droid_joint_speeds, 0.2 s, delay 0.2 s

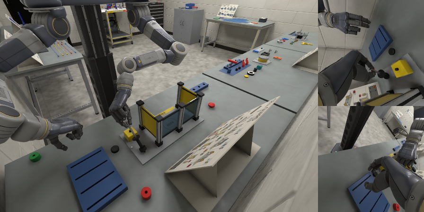R joints 65 71 -86 71 105 -102 -112, 411 -338 132, 0 1 -100, -50 87 1, 38, tips 15 20 124, 24 74 126, 6 73 125, -10 40 66, -22 39 60. L joints 8 59 -91 93 21 -57 5, 463 -132 132, 56 10 -82, -17 99 0, 0, tips 15 -37 124, 16 -56 125, 6 -45 65, -10 -42 58, -22 -41 52. Torso joints 631. Base. Camera 875 -306 568, -60 50 -63, 64 77 0

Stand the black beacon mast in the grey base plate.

[0.00, 0.00, 0.00, 0.00, 0.00, 0.00, 0.00, 0.60, 0.000, 0.000, 0.000, 0.000, 0.000, 0.000, 0.000, 0.000, 0.000, 0.000, 0.000, 0.000, 0.000, 0.000, 0.000, 0.01, 0.00, 0.00, 0.01, 0.01, 0.00, -0.01, 1.00, 0.006, -0.034, -0.009, 0.005, 0.039, -0.013, 0.000, 0.000, 0.000, -0.004, -0.008, -0.006, -0.003, -0.009, -0.003, 0.000, 0.000, 0.000, 0.00]
